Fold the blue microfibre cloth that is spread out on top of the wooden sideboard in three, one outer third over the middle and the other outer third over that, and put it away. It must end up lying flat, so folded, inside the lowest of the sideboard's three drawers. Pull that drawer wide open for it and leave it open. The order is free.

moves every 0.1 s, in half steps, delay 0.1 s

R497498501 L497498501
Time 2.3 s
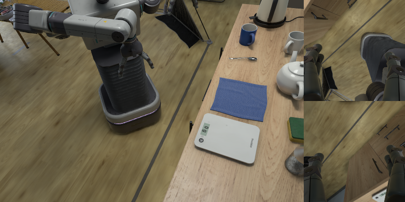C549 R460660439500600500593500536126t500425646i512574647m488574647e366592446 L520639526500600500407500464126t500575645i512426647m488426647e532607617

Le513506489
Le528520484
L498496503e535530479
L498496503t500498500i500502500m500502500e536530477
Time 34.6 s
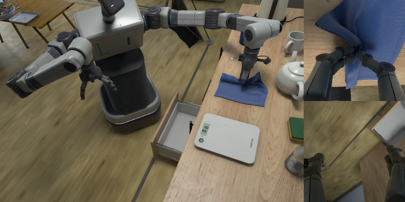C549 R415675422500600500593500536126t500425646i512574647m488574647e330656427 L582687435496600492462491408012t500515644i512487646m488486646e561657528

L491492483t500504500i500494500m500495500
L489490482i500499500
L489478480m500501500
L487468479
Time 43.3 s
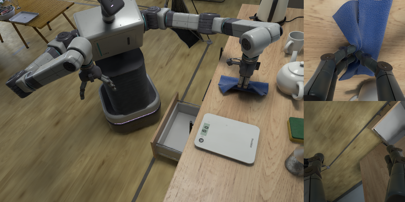C549 R415674422500600500593500536126t500425646i512574647m488574647e330656427 L578679424504600508540492591000t500511647i512495648m488495648e551650507

R499498502 L509526526i500522487
L502526513
L497518505
R497498501 L497508501
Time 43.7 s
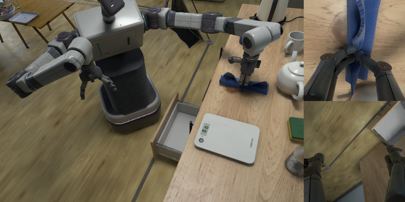C549 R415674422500600500593500536126t500425646i512574647m488574647e330656427 L581684430503600508540491591000t500509646i512495647m488495648e555653513

hold
hold
L496498502
hold
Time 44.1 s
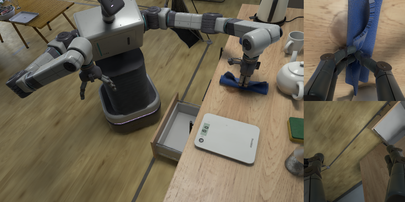C549 R415674422500600500593500536126t500425646i512574647m488574647e330656427 L581685430503600508540491591000t500509646i512495647m488495648e555654513

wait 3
L501496507t500472483i500521488m500524486
L502496513t500481489i500512492m500514491
L505496516t500501497i500494498m500495497
L504496518t500515499i500481499m500482498
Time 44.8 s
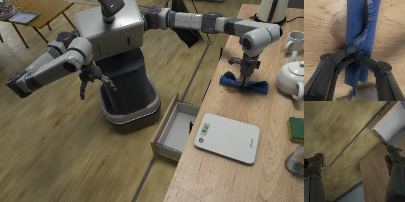C549 R415675422500600500593500536126t500425646i512574647m488574647e330656427 L581685431503600508540491591000t500509646i512495647m488495648e555654514

L505496519t500518500i500480500m500480499
L505496519t500518501i500482501m500480500
L505494519t500508500i500492500m500491500
L505490519t500501500i500498500m500498500
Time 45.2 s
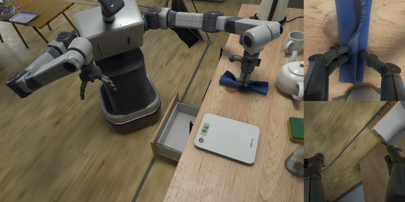C549 R415674422500600500593500536126t500425646i512574647m488574647e330656427 L582685435503600508540491591031t500525645i512477646m488477646e557655517

L508480523
L508468523e501480507
L507466520e499474506
L503472515e498480496
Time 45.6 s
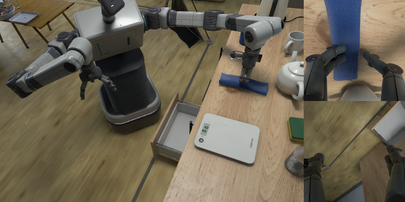C549 R415675422500600500593500536126t500425646i512574647m488574647e330656427 L584681439503600508540491591035t500526645i512475646m488475646e558653521

L500484509e496492491
Le495496488
hold
L497496501
